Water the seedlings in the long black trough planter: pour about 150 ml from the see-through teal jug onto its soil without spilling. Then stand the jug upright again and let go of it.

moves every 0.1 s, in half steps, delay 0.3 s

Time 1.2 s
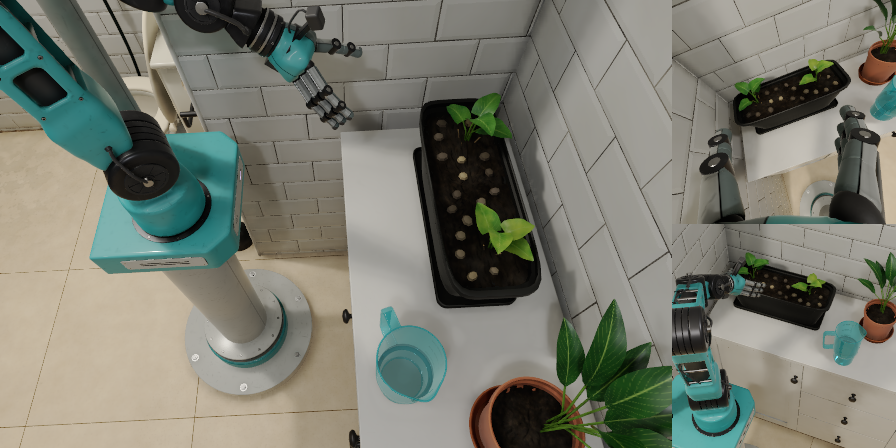C560 R498623376580560492479515403106t500436622i519562623m500562623r481562623

hold
Rt500497499i500503499m500503499r500503499
Rt500489494i500512494m500512494r500512494
Rt500479485i500522486m500522486r500522486
Rt500475480i500525482m500525482r500525482
Rt500478481i500521483m500521483r500521483
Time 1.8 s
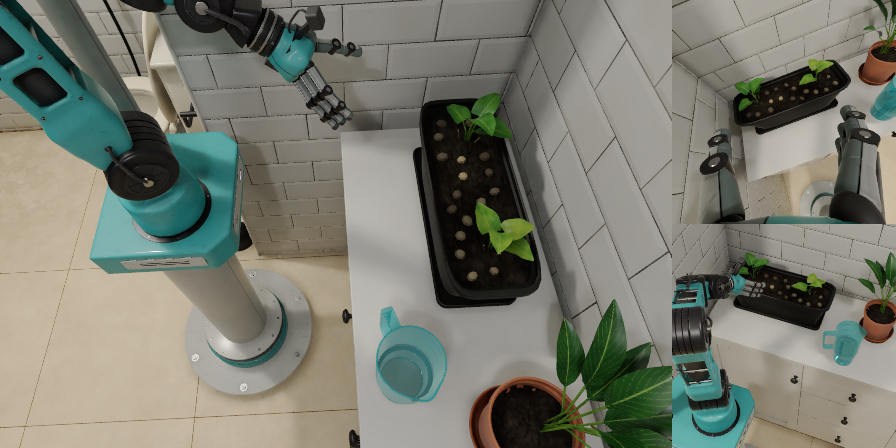C560 R498623376580560492479515403106t500433621i519566622m500566622r481566622

Ri500513488m500513488r500513488
hold
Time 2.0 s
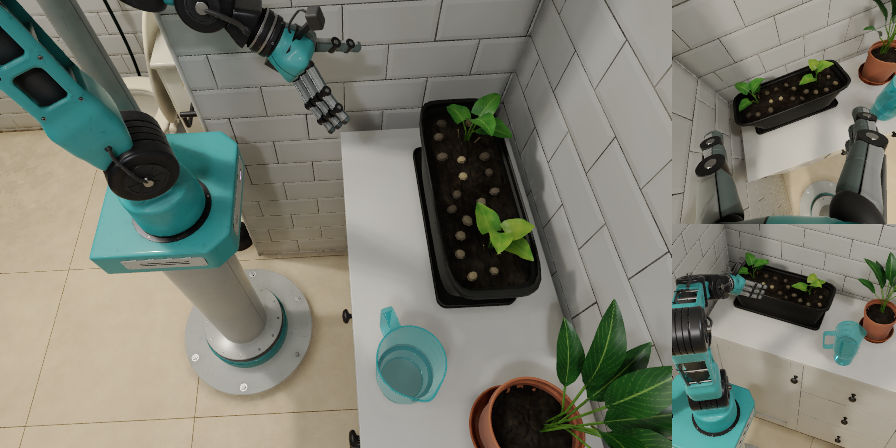C560 R498623376580560492479515403106t500421612i519581613m500581613r481581613

hold
Ri500501499m500501499r500501499
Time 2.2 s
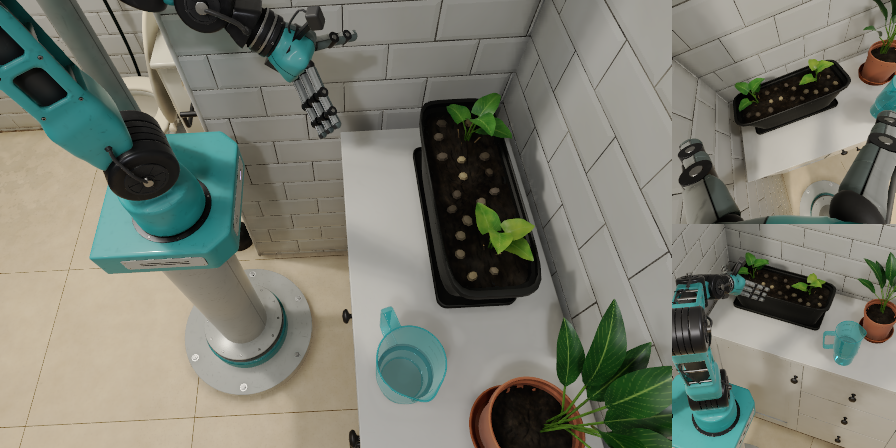C560 R498623376580560492479515403106t500410602i519591604m500591604r481591604

R500504491t500503504i500497504m500497504r500497504
R502508481499498503500t500507507i500493507m500493507r500493507
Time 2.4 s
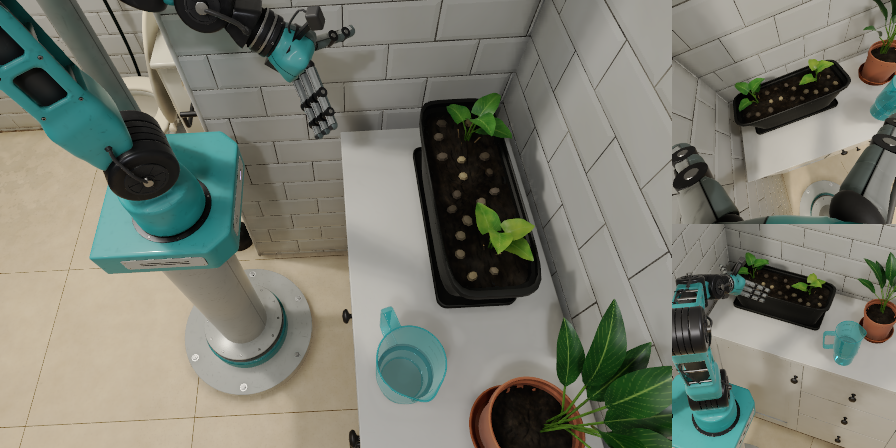C560 R498623376580560492479515403106t500407599i519593602m500593602r481593602

R501516468497498506500t500510510i500489509m500489509r500489509
R501522454495498507500t500510509i500488509m500488509r500488509
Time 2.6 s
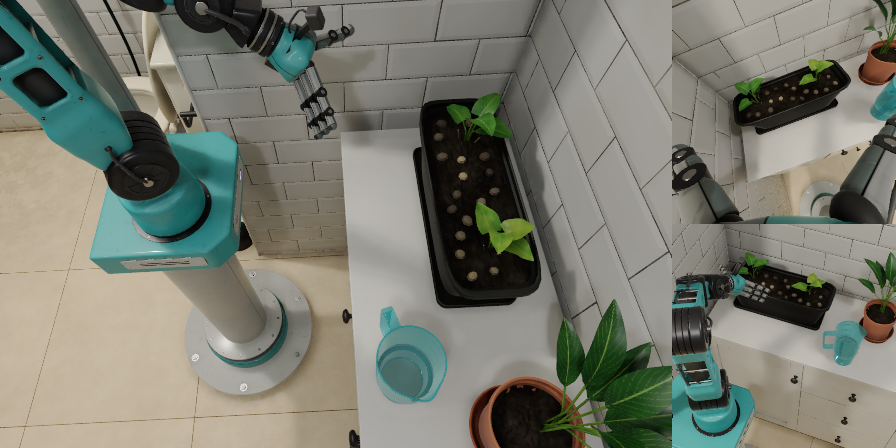C560 R498623375580560492479515403106t500407599i519593602m500593602r481593602

R502528438496496509500i500489508m500489508r500489508
R503534427497496511500t500505504i500489507m500489507r500489507
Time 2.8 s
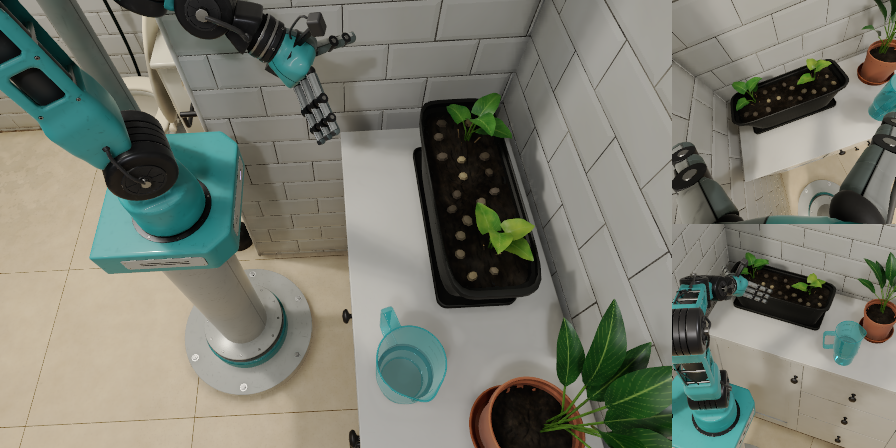C560 R498625372579561492480513403106t500412605i519587607m500587607r481587607

R502538420495496512500t500504503i500490506m500490506r500490506
R501538419497494511500t500504503
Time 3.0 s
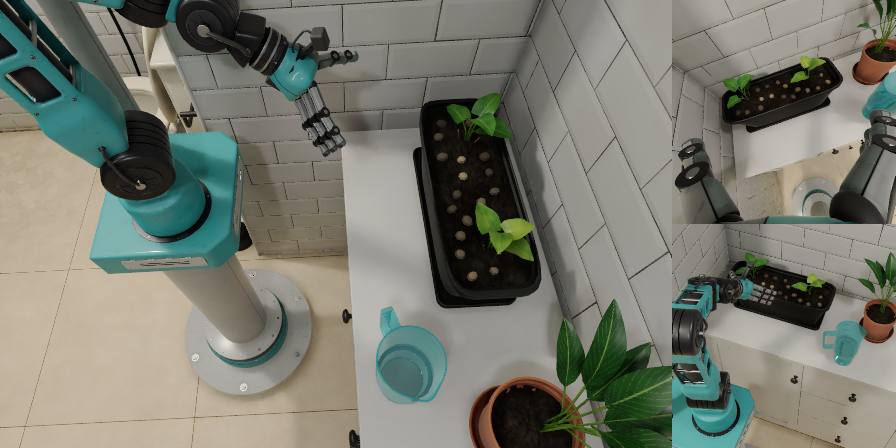C560 R498628365577564492481511403106t500417609i519580612m500580612r481580612

R500538412498494510500t500507505i500496503m500496503r500496503
R498540409497492508500t500505504i500498502m500498502r500498502
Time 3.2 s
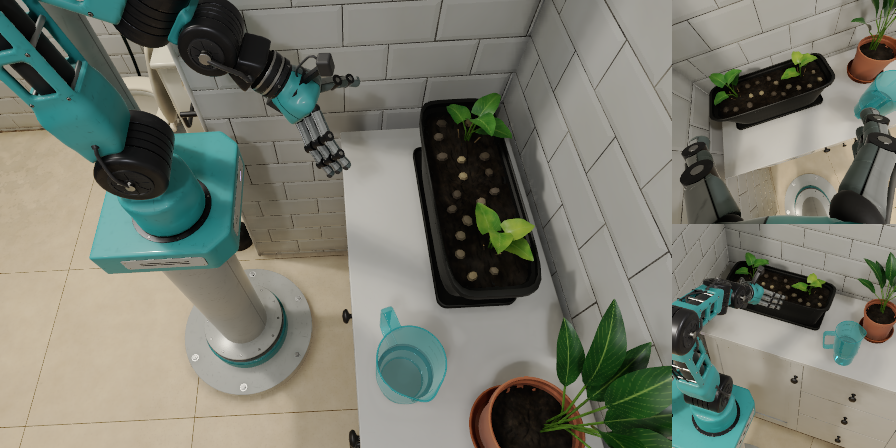C560 R499632357574567492482508402106t500419611i519574616m500574616r481574616

R495542408498492505500t500505503
R493544407501490502500t500505504
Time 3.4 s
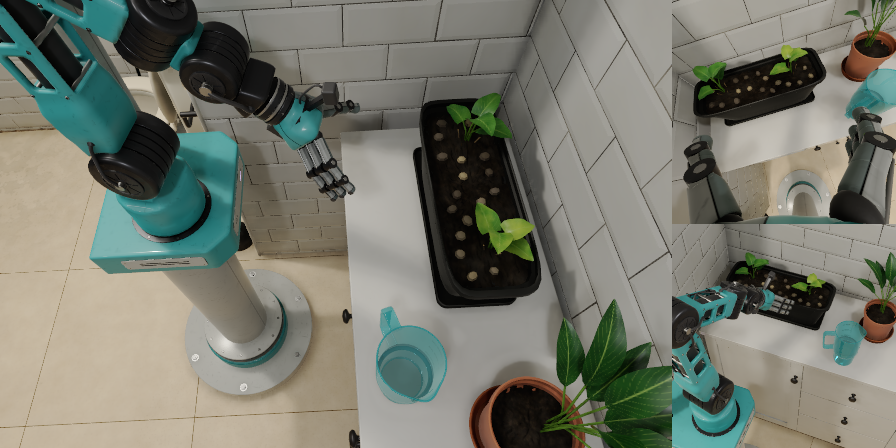C560 R499636347571570493484507402106t500422613i519571618m500571618r481571618

R490548406502490499500t500505503i500497501m500497501r500497501
R486548408502490495500t500501501i500499500m500499500r500499500
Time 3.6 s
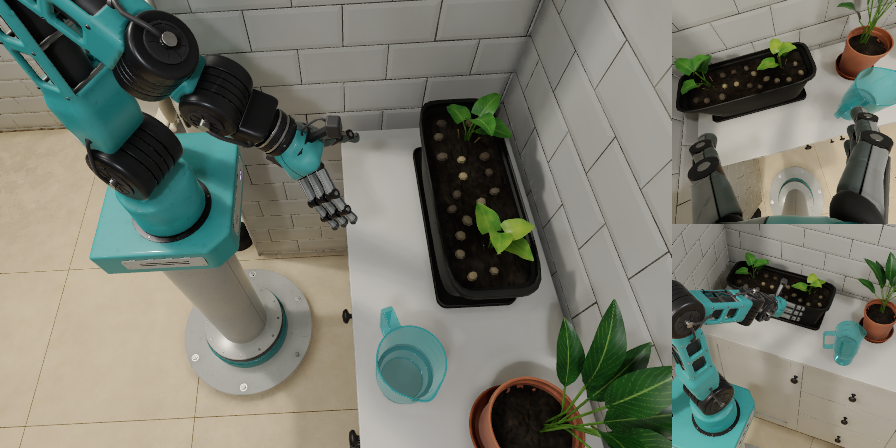C560 R498641337570571495487506401106t500425615i519570619m500570619r481570619

R483548410501488493500t500503502
R482548408502488490500t500501500
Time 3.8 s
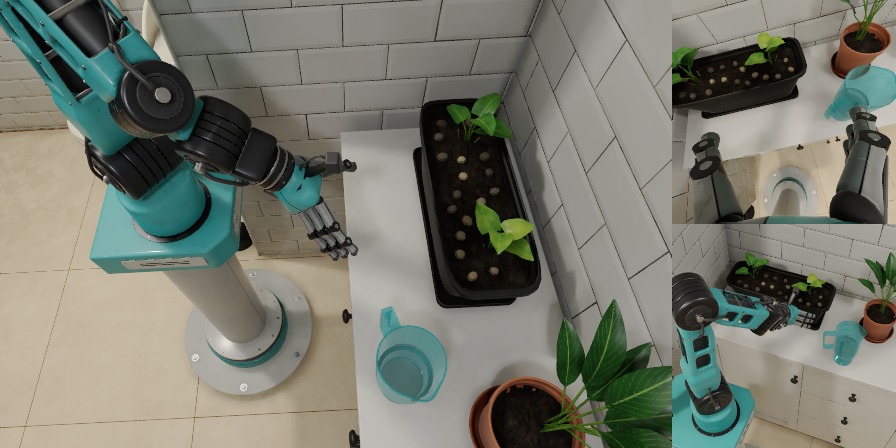C560 R497646327570571499491507401106t500427617i519569619m500569619r481569619

R480548409502488486500i500501500m500501500r500501500
R478548410502488481500i500501500m500501500r500501500
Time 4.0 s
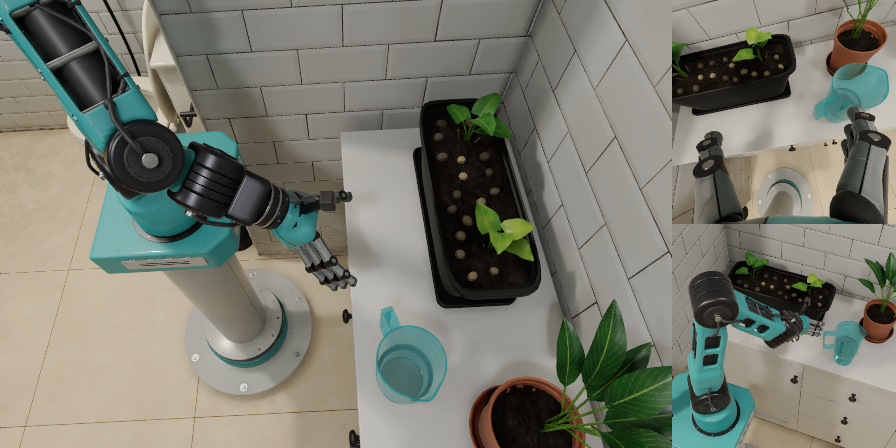C560 R495651317572569502496507400106t500428617i519568620m500568620r481568620

R477550411501488479500
R476554414500486478500
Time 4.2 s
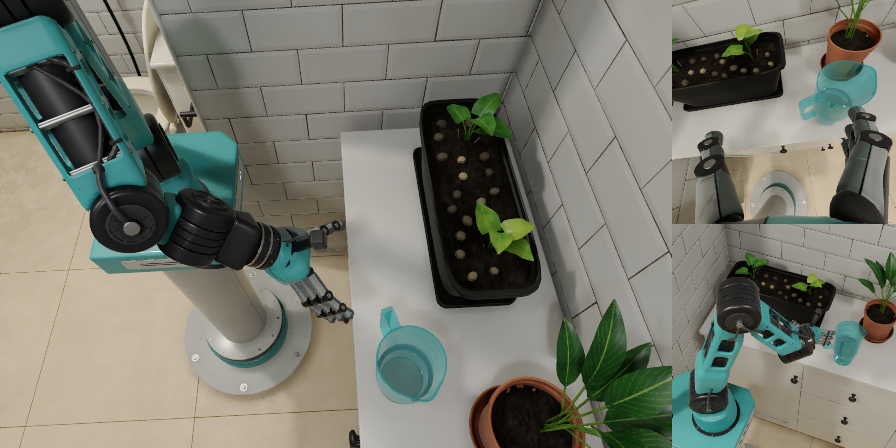C560 R493657307575565506501508400106t500429618i519569619m500569619r481569619

R476558418500486473500
R478562422498488470500
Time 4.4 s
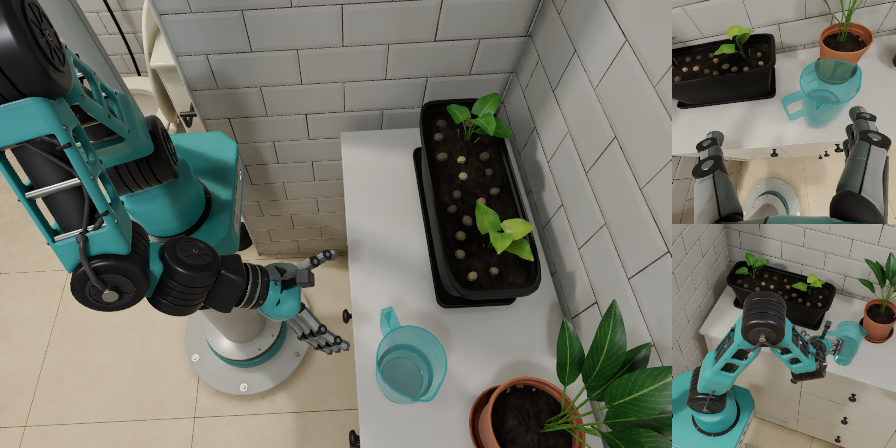C560 R491662297580559510506509401106t500429617i519570619m500570619r481570619

R484560434496490471500
R491556448496490475500
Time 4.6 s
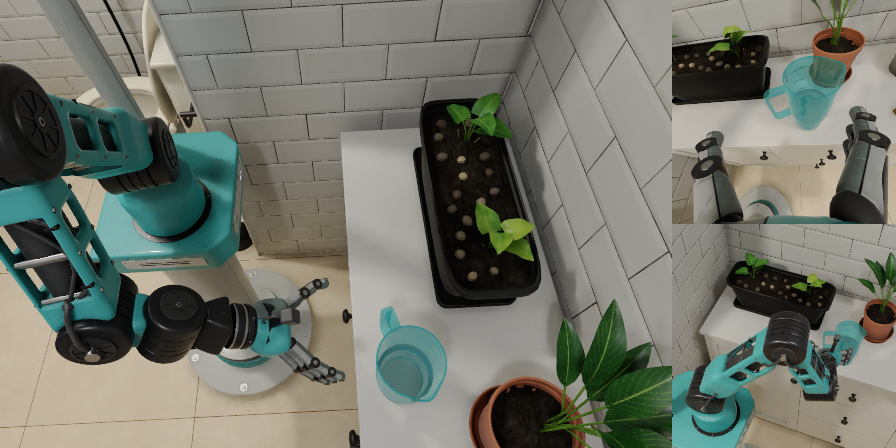C560 R488668288585551515513507401106t500429617i519570619m500570619r481570619

R497542463497494481500
R502528479496496488500
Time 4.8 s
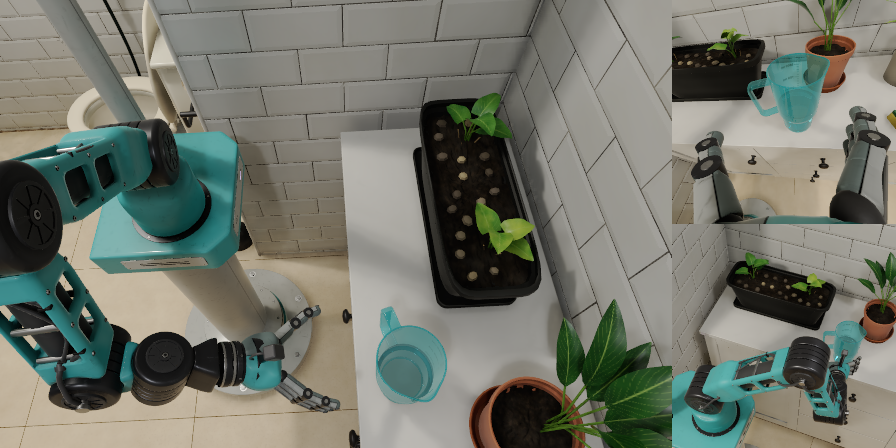C560 R486675281589542518518504402106t500429617i519570619m500570619r481570619

R502514490497498495500
hold
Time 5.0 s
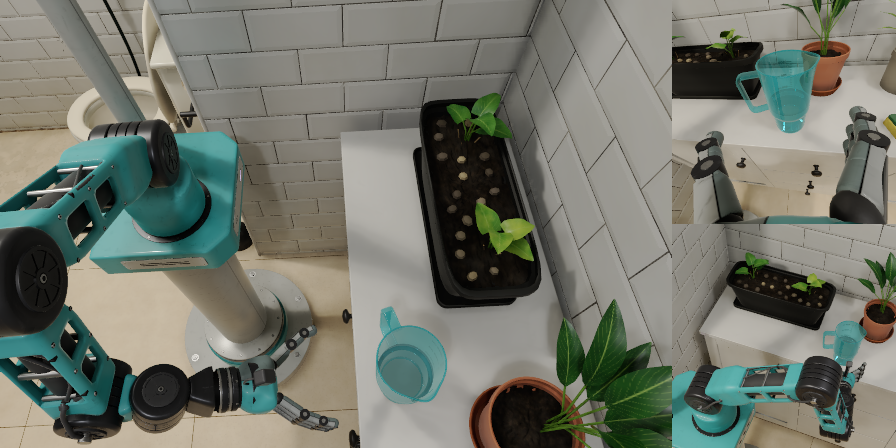C560 R486679276591535520521502402106t500429617i519570619m500570619r481570619

hold
hold
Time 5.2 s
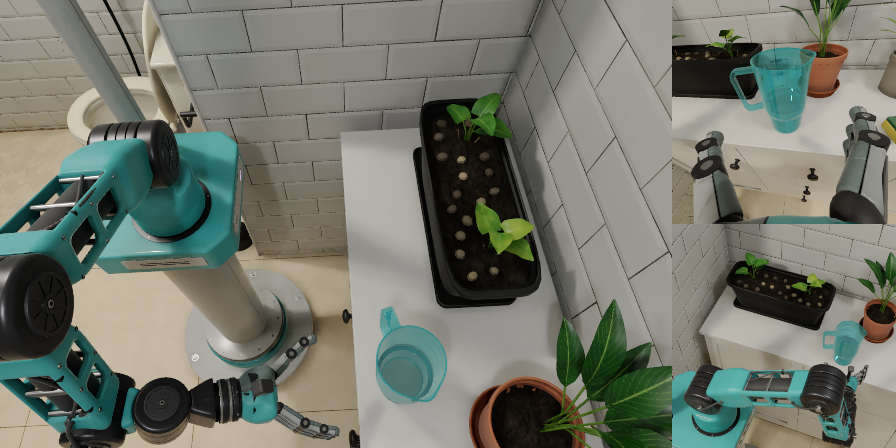C560 R486681275592533521522500402106t500429617i519570619m500570619r481570619

R505510502502502499500
R512522505
R520538508501502497500
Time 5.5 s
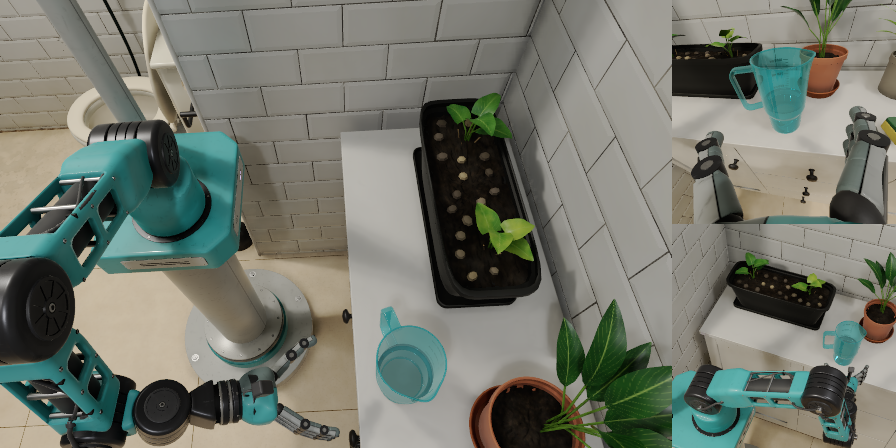C560 R486681275592533521522500402106t500429617i519570619m500570619r481570619

R528554510500504496500
R535562511500504496500
